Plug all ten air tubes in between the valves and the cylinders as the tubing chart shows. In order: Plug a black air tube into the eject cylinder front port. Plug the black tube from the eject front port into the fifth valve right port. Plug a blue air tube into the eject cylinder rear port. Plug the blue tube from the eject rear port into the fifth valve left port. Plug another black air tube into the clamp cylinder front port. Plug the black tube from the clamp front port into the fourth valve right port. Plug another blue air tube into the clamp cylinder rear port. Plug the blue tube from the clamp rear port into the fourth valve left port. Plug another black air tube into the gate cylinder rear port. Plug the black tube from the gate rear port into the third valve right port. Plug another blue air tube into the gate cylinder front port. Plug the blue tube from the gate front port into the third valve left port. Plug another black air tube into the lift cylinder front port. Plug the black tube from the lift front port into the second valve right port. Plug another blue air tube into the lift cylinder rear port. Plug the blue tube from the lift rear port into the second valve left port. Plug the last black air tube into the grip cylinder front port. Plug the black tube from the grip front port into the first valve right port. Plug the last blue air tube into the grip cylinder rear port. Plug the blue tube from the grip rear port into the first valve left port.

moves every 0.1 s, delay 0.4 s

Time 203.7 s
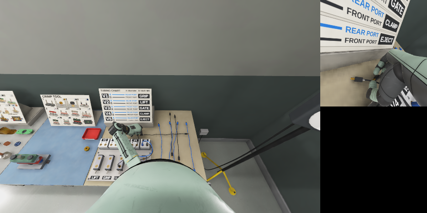C549 R450716363499600500582500557009t522536628i524577631m508552589r487549580e479659272 E500549

R500506500
R500504500
R500503500
R500501500
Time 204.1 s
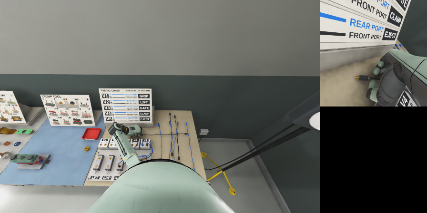C549 R449721363500600500585500553009t522536628i524577631m508552589r487549580e477658274 E500549

hold
hold
R500500499t500501500i500498500
R500500498t500504500i500495500
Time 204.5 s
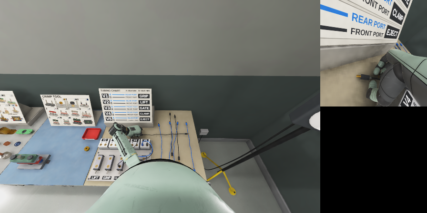C549 R449723363500600500585500553009t522536628i524577631m508552589r487549580e477658275 E500549

hold
Ri501495500
Ri501494500
Rt501501500
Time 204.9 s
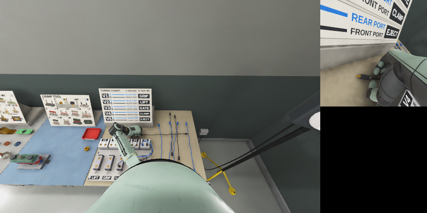C549 R449722363500600500585500553009t522536629i524576631m508552589r487549580e477658275 E500549

Rt500502500i500494500
Rt500504500i500494499
Rt500504500i501495499
Rt500504500i501495499
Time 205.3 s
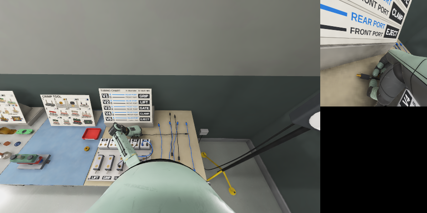C549 R449722363500600500585500553002t522540629i525569631m508552589r487549580e477658275 E500549

Rt500504500i501495499
Rt500505500
Rt500502499i500499499
Rt501509495i502491494m500500499r500500498
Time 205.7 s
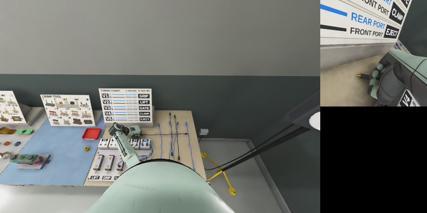C549 R449722363500600500585500553000t522543629i525564631m508552589r487549580e477658275 E500549

Rt502517490i503483488m500500496r500500496
R500499500t503523485i504478483
R500497500t503520488i503481486m500500496r500500496
R499492499t502516491i503485490m500500496r500500497
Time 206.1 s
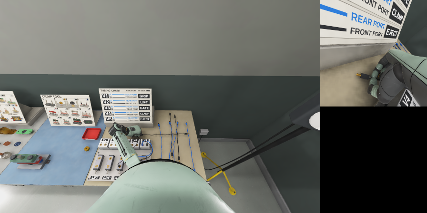C549 R449722363500600500585500553000t522545630i525563632m508552589r487549580e477658275 E500549

R499488499t501512494i502489493m500500496r500500497
R500481499t501510495i502491495m500500496r500500497
R500474499t501510495m500500496r500501497
R500471499t501511494i502490494m500500496r500501497
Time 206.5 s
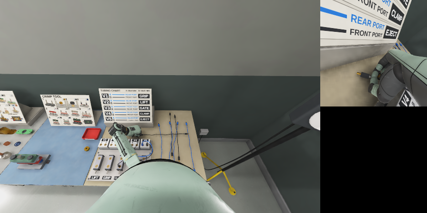C549 R449721363500600500585501553000t523548628i526559629m508552585r487549575e477658275 E500549

R500472499t502514493i503487492m500500497r500501497
R500480499t502516491i503485490m500501497r500501497
R500488500t503518489i504484488
R500494500t503518490m500502498r499501498
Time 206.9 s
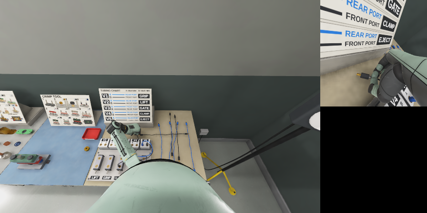C549 R448712362500600500585500553000t522547628i526560630m508552579r487549571e477658274 E500549

Rt502514493i503487492m500501498r499501498
Rt501510495i502490494r500502499
hold
Rm500500501
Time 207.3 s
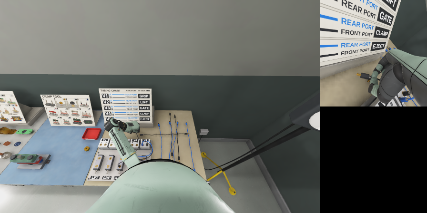C549 R448704362500600500585500553000t522547628i526560630m508553576r487550568e477658274 E500549

hold
Rr500499500
R501498500500499500500
R501496500501497499500
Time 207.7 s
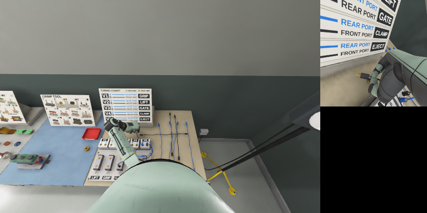C549 R448704362500600500585500553000t522547628i526560630m508554574r487552567e477658274 E500549

R501492498501494497500
R501486497501490495500
R501481496501488493500
R501480495501486491500t502512494i502489493
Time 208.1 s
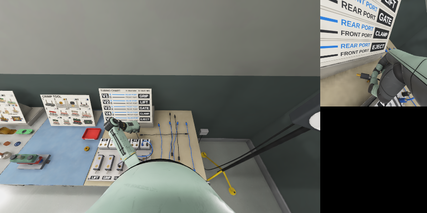C549 R449703362500600500584500554000t522547628i526560630m508554575r487552567e477658274 E500549

R501479495500485490500t502515492i502487491
R501478496500486490500t502516491i503485490r500500501
R501479494500486489500m500500501
R501481492499487488500
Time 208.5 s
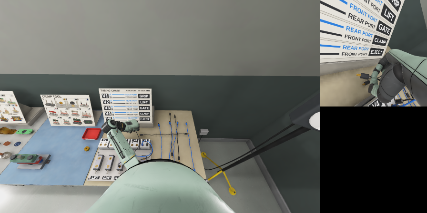C549 R449696360509600502574492566000t522547628i526560630m508554575r487552567e478659271 E500549

R502483490499487488500i503485489m500499502r500500501
R502486488498487488500t503517490i504484489
R503489486498488488500
R503491484498488488500
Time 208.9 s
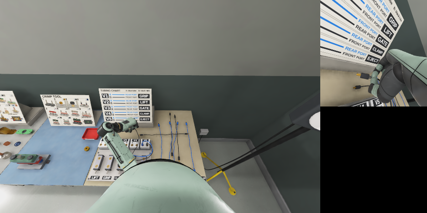C549 R450687358524597505555482581000t522547628i526560630m508554576r487552568e479660267 E500549

R503491483497489487500m500501499
R503491484497489486500t502515492i503486491r500500499
R503493484497489486500t502511494i502489493m500501498
R503494485497490486500t502512493
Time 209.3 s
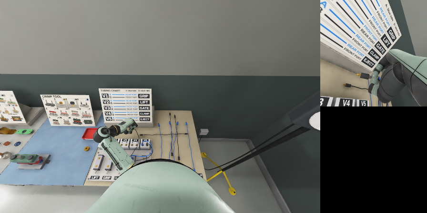C549 R452680353540591509535475591000t522547628i526560630m508553577r487552568e481662262 E500549

R502498487496491486500t502511495i502490494
R502502489495492486500t501509496i501492495
R502506490495492485500t501506498i501494497m500499502r500500501
R501509490494493485500m500499503r500499502
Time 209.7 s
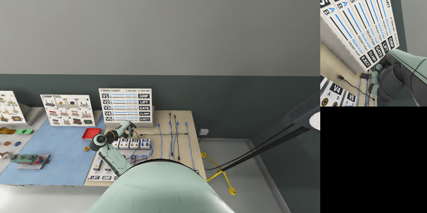C549 R454676345556581514513475596000t522547628i526560630m508554576r487552568e484663257 E500549

R501509491494494485500t501506497i501494496m500499504r500499503
R501509492494494485500t501507496i500493495
R501510492494494485500
R501511492495494486500t502508496i502492495
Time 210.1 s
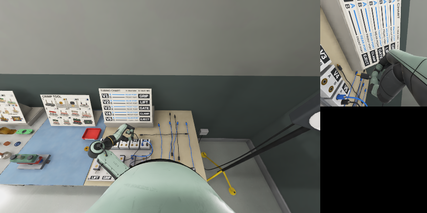C549 R456677341572568517495481598000t522547629i526560631m508554576r487551568e486664253 E500549

R501513493495495488500t502509496
R501515495496496491500i501491494m500500499r500500499
R500517497498497495500t500510495
R500518499499499498500t500511494i497491494m500500498
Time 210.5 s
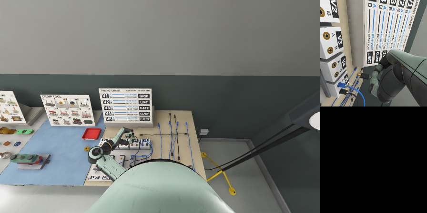C549 R456680337584551519483492598000t522547629i525560630m508553579r487551570e487664251 E500549

R500514500t501512493i499490493r500501499
R500509500i500489493
R500505500t502512494i502489493
Rt502511495i502490494
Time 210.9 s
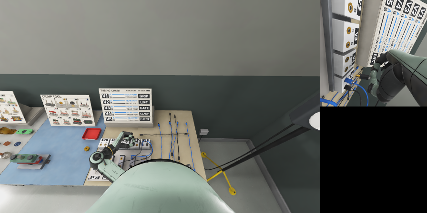C549 R457687335588541521477499597000t523546629i529560631m508553579r487551570e489665250 E500549

Rt502511494m500501499r500500499
hold
hold
Rm500500499
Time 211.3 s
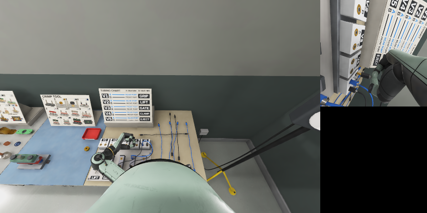C549 R457691335589541521477500597000t522548629i526560630m508553577r487551569e489665250 E500549

R501502501
R503506504
R505508506r500500499
R505508506
R504508505
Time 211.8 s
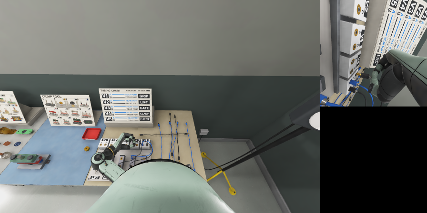C549 R457691335588542521477500597000t522547629i526560630m508554576r487551568e489665250 E500549

R502507503
R501506501
R500505500500499500500
R500505499
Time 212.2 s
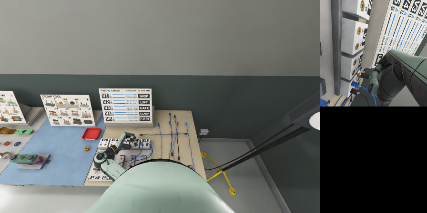C549 R458694337589542521477500597000t522547629i526560630m508554576r487551567e489665250 E500549

hold
R500502499t502512493i502488492
R499503497t502514492i502486491
R498503495t503516490i503485489
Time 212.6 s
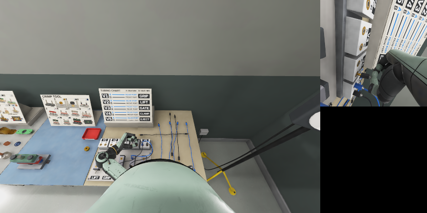C549 R459697338588541521477500597000t522547629i526560630m508554576r487551567e489665250 E500549

R498502494t503519489i503483488
R499502495t503518489
R500502497t503515491i503486490m500500501r500500501
Rt502513493i502488492m500500502r500499502
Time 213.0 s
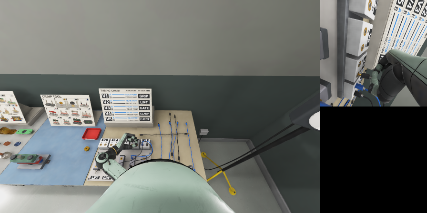C549 R459697338588542522476500597000t522547629i526560630m508554576r487551567e489665250 E500549

Rt502510495i502490494m500499503r500499503
Rt501507497i501493496m500499504r500499504
R500502500t501504498i501496498m500499504r500499504
R500504500m500500505r500499504
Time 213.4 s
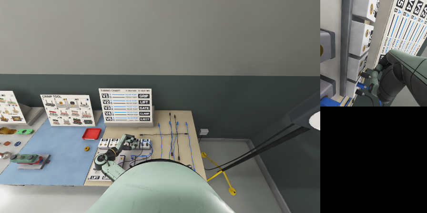C549 R458698336588542522476500597000t522548628i526560630m508554576r487551567e490665250 E500549

R500506499m500500504r500499503
R499508499m500500503r500499503
R499509499
R500508500m500500501
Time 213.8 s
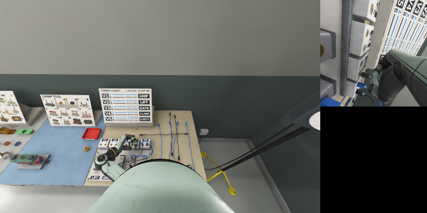C549 R458698336588542522476500597000t521547629i525560630m508553580r487550572e490665250 E500549

Ri500494497
R501501500
R501499500
R501498500i501495497
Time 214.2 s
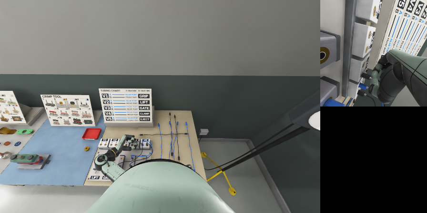C548 R457700336588542522476499597000t521546629i526561631m508553584r487549575e489665250 E500549

R500497499m500500501
R500498499
Ri501494496
Rt502506498i501493496m500500499r500500499
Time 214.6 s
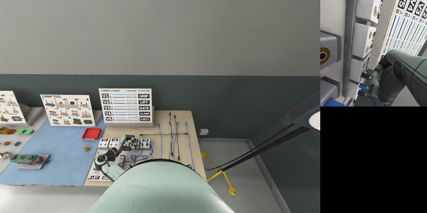C549 R458699336588542522476500597000t520546629i525561631m508553585r487549576e489665250 E500549

Rt503507497
Rt502506497i501494496
Rt502500499i500502498m500500502r500500502
Rt502493499i499511499r500500504
Rt502490500i498515499m500499504r500500505
Rt501490501i498513500m500500503r500500503
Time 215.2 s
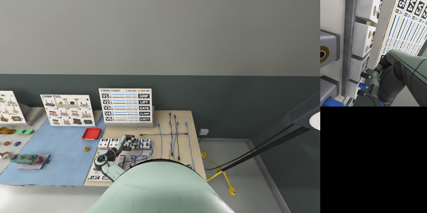C549 R458699335588541522476500597000t520546629i525561631m508553585r487549575e490665250 E500549

Rt500495501i499506501
hold
hold
hold
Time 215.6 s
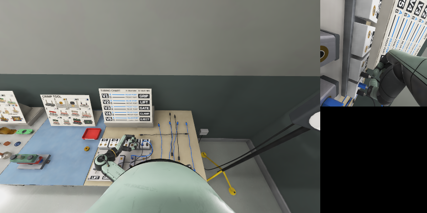C549 R458699335588541522476500597004t522539628i524573630m508552588r487548579e489665250 E500549

hold
R499500500
R497499500
R493495498
R489491497
R486486497
R485479497501500501500
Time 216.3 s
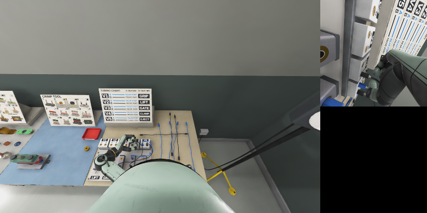C549 R457699335588541522476500597009t522536629i523577631m508552589r487549580e489665250 E500549

R487475496502501503500
R490473497503501507500
R495475498503501510500
R501479500505501513500
